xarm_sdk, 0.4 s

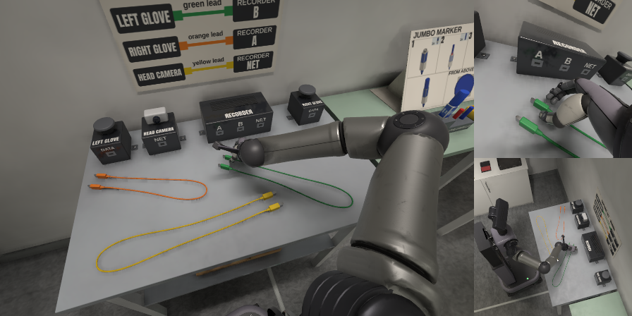R 548 -232 23, 32 32 -89, 71 -71 0, 23, tips 12 21 104, 20 57 105, 5 57 105, -8 34 55. Base. Head -26 50. Camera 120 -36 568, 58 -29 -76, -44 -90 0
arm.set_servo_cartesian([547.5, -232.3, 23.3, -179.8, -26.9, 44.9])
arm.set_gripper_position(246)
arm.move_thumb(12.2, 21.3, 104.0)
arm.move_index(19.8, 57.5, 105.1)
arm.move_middle(5.1, 56.9, 104.9)
arm.move_ring(-8.4, 34.0, 55.4)
base.move(0.0, 0.0, 0.0)
head.move(-26.3, 49.7)

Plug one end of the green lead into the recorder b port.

arm.set_servo_cartesian([549.8, -229.8, 12.6, -179.8, -27.0, 44.9])
arm.set_gripper_position(250)
arm.move_thumb(12.3, 21.0, 104.1)
arm.move_index(19.8, 57.7, 105.2)
arm.move_middle(5.1, 57.1, 105.0)
arm.move_ring(-8.5, 34.0, 55.5)
base.move(-0.1, 0.0, 0.0)
